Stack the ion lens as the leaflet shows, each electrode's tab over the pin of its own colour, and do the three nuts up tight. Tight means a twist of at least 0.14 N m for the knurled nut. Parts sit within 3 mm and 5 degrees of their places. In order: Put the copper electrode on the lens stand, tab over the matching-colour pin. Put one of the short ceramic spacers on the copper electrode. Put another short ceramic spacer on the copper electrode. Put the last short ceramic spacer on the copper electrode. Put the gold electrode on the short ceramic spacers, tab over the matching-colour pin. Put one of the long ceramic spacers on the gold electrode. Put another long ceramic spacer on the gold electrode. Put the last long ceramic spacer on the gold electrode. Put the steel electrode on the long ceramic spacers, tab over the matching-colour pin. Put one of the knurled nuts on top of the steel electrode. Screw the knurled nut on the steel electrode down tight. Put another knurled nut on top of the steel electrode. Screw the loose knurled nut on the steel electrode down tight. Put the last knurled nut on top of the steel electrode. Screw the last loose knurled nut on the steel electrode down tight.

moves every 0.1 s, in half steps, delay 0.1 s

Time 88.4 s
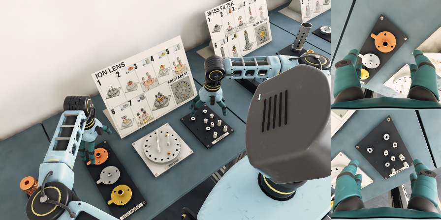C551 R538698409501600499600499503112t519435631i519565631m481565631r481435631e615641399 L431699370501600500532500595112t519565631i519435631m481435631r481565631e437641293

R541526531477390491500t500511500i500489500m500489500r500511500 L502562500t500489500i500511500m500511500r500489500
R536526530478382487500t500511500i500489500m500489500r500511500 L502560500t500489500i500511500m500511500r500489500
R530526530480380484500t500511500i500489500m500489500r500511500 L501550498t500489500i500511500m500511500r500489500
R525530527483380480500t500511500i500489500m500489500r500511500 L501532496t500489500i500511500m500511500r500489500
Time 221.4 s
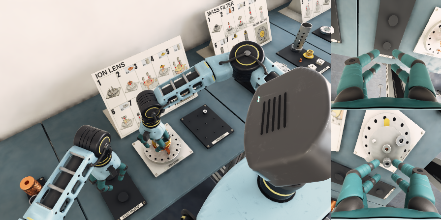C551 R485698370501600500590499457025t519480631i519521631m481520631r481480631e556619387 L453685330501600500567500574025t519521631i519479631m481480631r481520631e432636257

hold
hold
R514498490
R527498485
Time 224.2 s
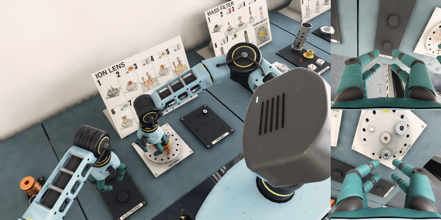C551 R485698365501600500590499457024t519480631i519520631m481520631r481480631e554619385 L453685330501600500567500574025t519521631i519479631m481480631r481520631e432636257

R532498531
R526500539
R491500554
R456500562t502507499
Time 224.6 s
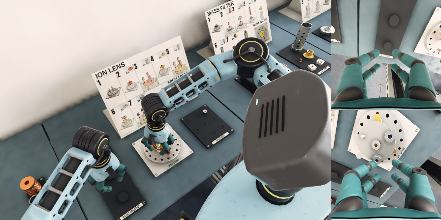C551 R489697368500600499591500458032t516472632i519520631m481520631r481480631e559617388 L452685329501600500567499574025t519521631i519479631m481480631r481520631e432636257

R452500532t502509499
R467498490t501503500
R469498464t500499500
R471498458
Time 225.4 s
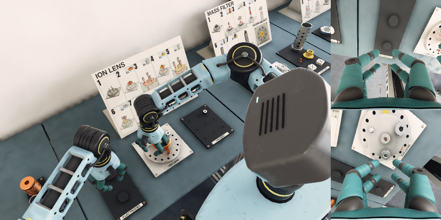C551 R485698365501600500590499457026t518479631i519521631m481520631r481480631e554619385 L453685330501600500567500574025t519521631i519479631m481480631r481520631e432636257

R532498531
R526500539t501502500
R492500553t501505499i500501500
R454500557t502510498
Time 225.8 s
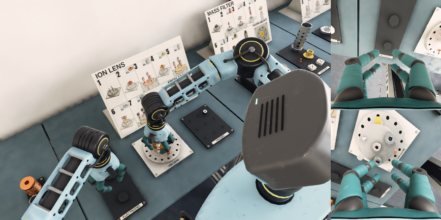C551 R489697369500600500591499458033t517471633i519520630m481520631r481480631e560617389 L452685330501600500567499574025t519521631i519479631m481480631r481520631e432636257

R448498525t502510498
R468498485t501502500
R498500467
R520500471t499498500i500498500
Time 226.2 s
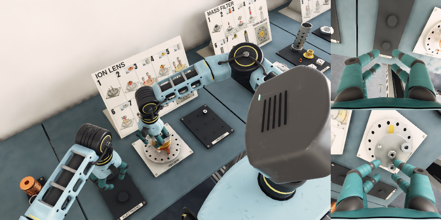C551 R484697374501600499590498457025t519482631i519522631m481520631r481480631e555620387 L454685331501600499567500574025t519521631i519479631m481480631r481520631e432636257

R521500485
R517500494t500499500i500497500
Ri500499500
hold
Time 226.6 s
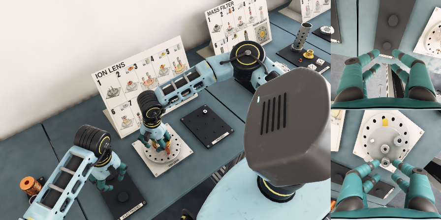C551 R486698370501600500590499457025t518480631i519520631m481520631r481480631e557619387 L453685331501600499567500574025t519521631i519479631m481480631r481520631e432636257

R502498500
hold
R507498494
R518498487e504490501
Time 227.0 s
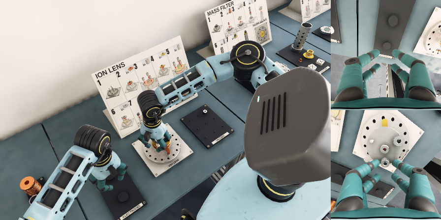C551 R486698370501600499590499457025t519479631i519520631m481520631r481480631e557619387 L453685331501600500567500574025t519521631i519479631m481480631r481520631e432636257

R529498491e516488508
R542498504e529486516
R520500522e515496509
R471502542t500507498e479520491
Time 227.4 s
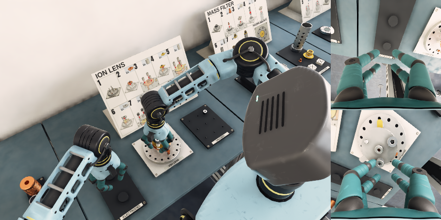C551 R488697369500600500590500457031t519473632i519520631m481520631r481480631e559617388 L453685331501600499567500574025t519521631i519479631m481480631r481520631e432636257

R444500532t500509498
R453500501t500504499
R467500475t500500501
R465500465t500499501
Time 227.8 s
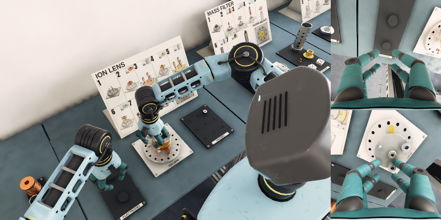C551 R483698374502600499590498457028t519481630i519525632m481520631r481480631e555620386 L453685331501600499567500574025t519521631i519479631m481480631r481520631e432636257

R490500457i500493499
R543500448i500489498
R571500462i500488498
R559500496i500496499
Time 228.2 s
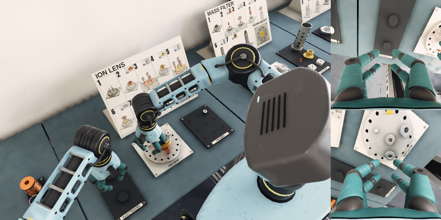C551 R483698366501600500590499457026t519480631i519522631m481520631r481480631e553620384 L453685330501600500567500574025t519521631i519479631m481480631r481520631e432636257

R539498525i500499500
R533498535i500502500
R513500544t501503499
R469502557t502507498
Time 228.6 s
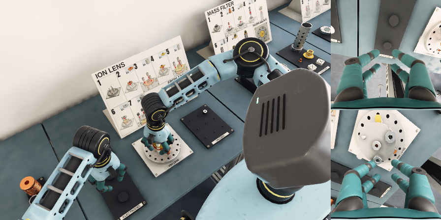C551 R489697368500600499591500458032t517471633i519519631m481520631r481480631e559617388 L452685330501600500567499574025t519521631i519479631m481480631r481520631e432636257

R448500540t502511497
R455498503t501504499
R468498471t500501500
R466498461t499499500
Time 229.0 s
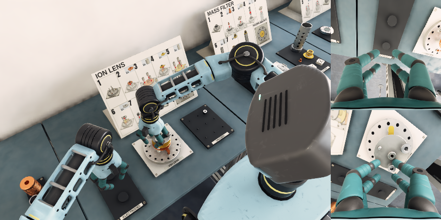C551 R484698374501600499590498457024t519481630i519521631m481520631r481480631e556620387 L454685331501600499567500574025t519521631i519479631m481480631r481520631e432636258

R488498458t499499500
R541500451i500490499
R570500464i500490499
R557498498i500497500e536478522
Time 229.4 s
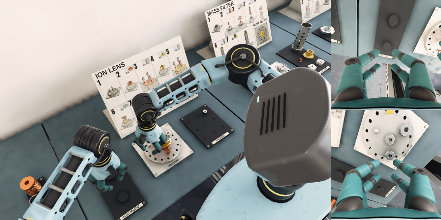C551 R484698366501600500590499457025t518480631i519521631m481520631r481480631e553620385 L453685330501600500567500574025t519521631i519479631m481480631r481520631e432636257

R537498524
R531500534i500502500
R511500545t501502500
R469502557t502506499
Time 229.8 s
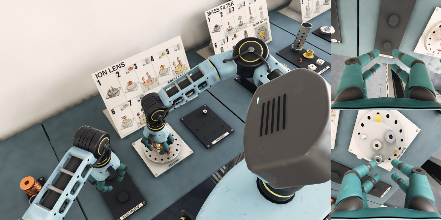C551 R488697367500600499591500458029t517474632i519519631m481520631r481480631e559617388 L453685330501600500567499574025t519521631i519479631m481480631r481520631e432636257

R449500543t502510499
R458498504t501504499
R469498473
R464498461t500499500
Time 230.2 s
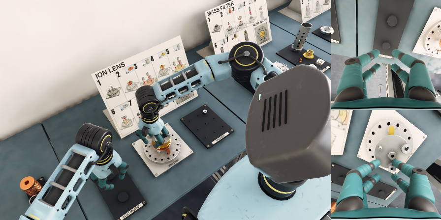C551 R483698374501600499590498457025t519481631i519522631m481520631r481480631e556620387 L454685331501600499567500574025t519521631i519479631m481480631r481520631e432636258

R487498454i500495499
R540498445i500489498
R571500464i500489498
R561498504i500496499
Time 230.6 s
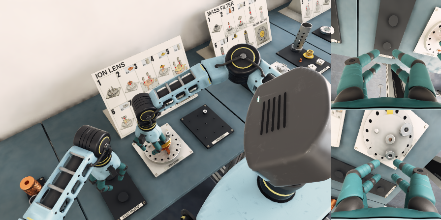C551 R482697367501600500590499457027t519480631i519523631m481520631r481480631e553619384 L453685330501600500567500574025t519521631i519479631m481480631r481520631e432636257

R530498530498476500500i500499500
R503498530500436498500i500502500
R500500527500400498500
R508500517500378500500
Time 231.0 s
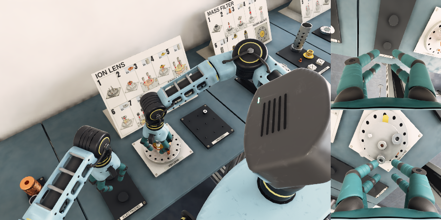C551 R488697368501600500597499476025t518478631i519520631m481520631r481480631e558618388 L453685330501600500567500574025t519521631i519479631m481480631r481520631e432636257

R512500507500392500500e508506506
R510498500500430500500e505502503
hold
R503498497500488500500
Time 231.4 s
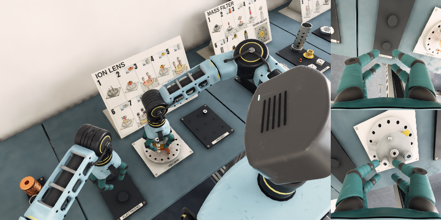C551 R489697370501600500596499529025t519480631i519521631m481520631r481480631e560620389 L453685331501600499567500574025t519521631i519479631m481480631r481520631e432636257

hold
hold
R502500501t500505500i500496500m500496500r500504500
hold
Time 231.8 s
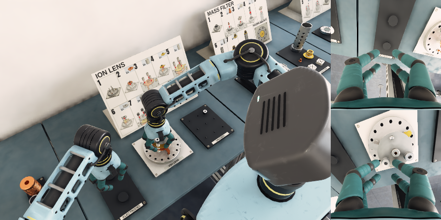C551 R489697370501600500595499532025t519480631i519521631m481520631r481480631e560620390 L453685331501600499567500574025t519521631i519479631m481480631r481520631e432636257

R502500500t500505500m500496500
R502500500t500505500i500496500m500496500r500504500
Rt500505500i500496500m500496500r500504500
Rt500499500m500496501
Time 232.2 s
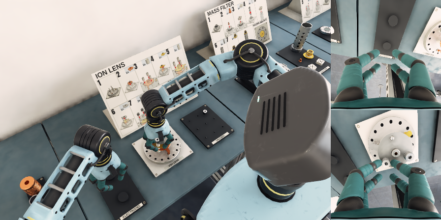C551 R488697370501600500595499532016t519485631i519517631m481516631r481484631e560620389 L453685331501600500567500574025t519521631i519479631m481480631r481520631e432636257

Ri500501500m500496500r500504500
Rm500496500
Rm500495500r500504501
Rm500495500r500504501
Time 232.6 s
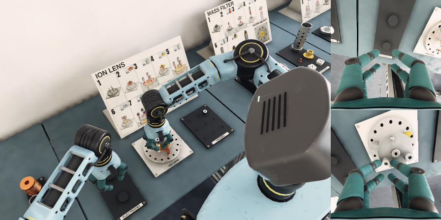C551 R488697370501600500595499532017t519484631i519517631m481511631r481488631e560620389 L453685331501600499567500574025t519521631i519479631m481480631r481520631e432636257

Rt500501500m500495500r500504500
Rm500495500r500505500
Rt500505498i500493498m500493497r500507497
Rt500515493i500477490m500479488r500521488
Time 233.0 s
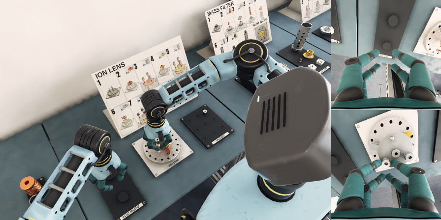C551 R488697370501600500595499532017t519484631i519517631m481506631r481492631e560620389 L453685331501600499567500574025t519521631i519479631m481480631r481520631e432636257

Rt500524488i500465480m500468477r500533477
R502498500500502500500t500526486i500463476m500466473r500535473
R502498500500512500500t500525487
R500498498500522502500t500524487
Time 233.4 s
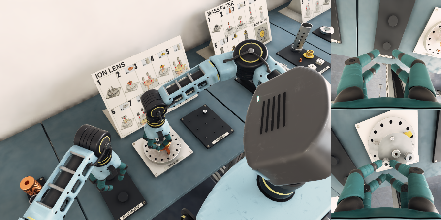C551 R488698370501600500595499532011t518487630i519514630m481504630r481495630e559620389 L453685331501600499567500574025t519521631i519479631m481480631r481520631e432636257

R500498498500530502500
R499498496500534500500
R499498496500534500500
R499498496500534500500
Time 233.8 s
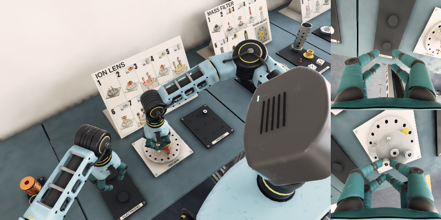C551 R488698370501600500599499516011t518487630i519514630m481504630r481495630e559620389 L453685331501600499567500574025t519521631i519479631m481480631r481520631e432636257

R499498496500524500500
hold
hold
hold
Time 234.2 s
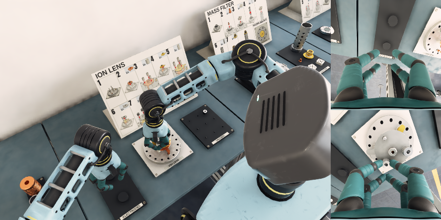C551 R487698370501600500600499503010t518487630i519514630m481504630r481495630e558620388 L453685331501600499567500574025t519521631i519479631m481480631r481520631e432636257

hold
R501498496500512502500
R501498496500524502500
R499498496500534500500
R499498496500534500500
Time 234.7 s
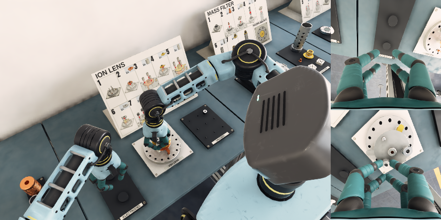C551 R487698370501600500600499500010t518488630i519514630m481504630r481495630e558619388 L453685331501600499567500574025t519521631i519479631m481480631r481520631e432636257

R499498494500526500500
hold
hold
hold
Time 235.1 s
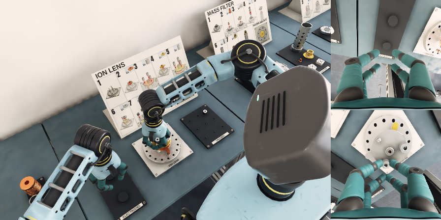C551 R487698371501600500598499483009t518488630i519513630m481504630r481495630e558619388 L453685331501600499567500574025t519521631i519479631m481480631r481520631e432636257

hold
Rt500518492i500472484m500474482r500527482
Rt500506498i500490496m500490495r500510495
Rt500499500i500501500m500501500r500499500
Rt500497500i500503500m500503500r500497500
Rt500496500i500504500m500505500r500495500
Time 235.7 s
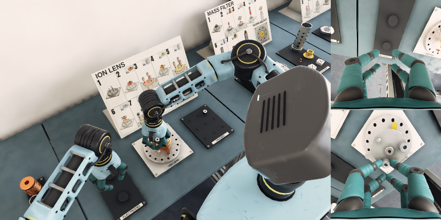C551 R487698370501600500598499482012t519486630i519515630m481505630r481494630e557619388 L453685331501600499567500574025t519521631i519479631m481480631r481520631e432636257

Rt500492500i500507500m500513500r500488500
Rt500491500i500507500
Rt500496501i500503501m500510501r500491501
Rt500501501i500500501
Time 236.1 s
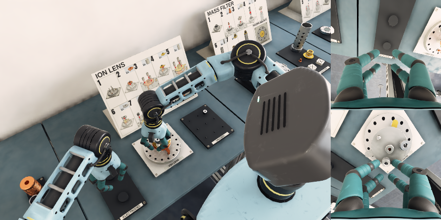C551 R486698370501600500598499482026t519479630i519521631m481515631r481485631e557619388 L453685330501600500567500574025t519521631i519479631m481480631r481520631e432636257

Ri500498500r500497500
R502498500500504500500
R500498498500520500500m500501500r500499500
R497496495500538500500
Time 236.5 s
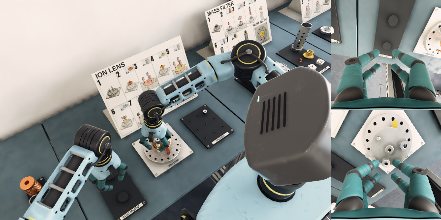C551 R486698370501600500598499481025t519479631i519521631m481520631r481480631e557619388 L453685331501600499567500574025t519521631i519479631m481480631r481520631e432636257

R497496495500536500500
hold
hold
hold
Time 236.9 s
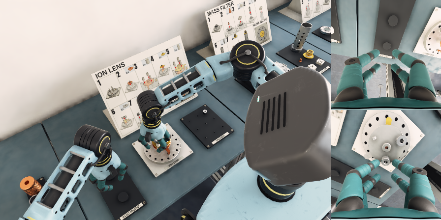C551 R486697369501600499594499465025t519480631i519520631m481520631r481479631e556619387 L453685331501600499567500574025t519521631i519479631m481480631r481520631e432636257

hold
R503500503t500505500i500496500m500495500r500505500
R503500505
R503500505t500505500i500496500m500495500r500505500
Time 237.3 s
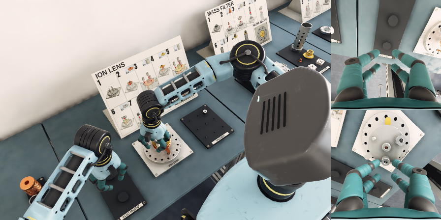C551 R486697369501600499593499464021t519482631i519519631m481519631r481481631e556619387 L453685331501600499567500574025t519521631i519479631m481480631r481520631e432636257

Rt500505500i500496500m500495500r500505500
Rt500505500i500496500m500495500r500505500
Rt500501500i500496500m500495500r500505500
Ri500501500m500495500r500505500
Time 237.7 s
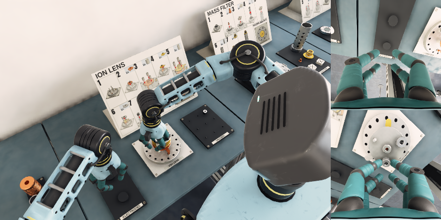C551 R486697370501600499593499464014t519486632i519516631m481513631r481487631e557619387 L453685331501600499567500574025t519521631i519479631m481480631r481520631e432636257

Rm500495500r500505500
Rm500495500r500505500
Rm500495500r500505500
Rt500506498i500492498m500493497r500506497
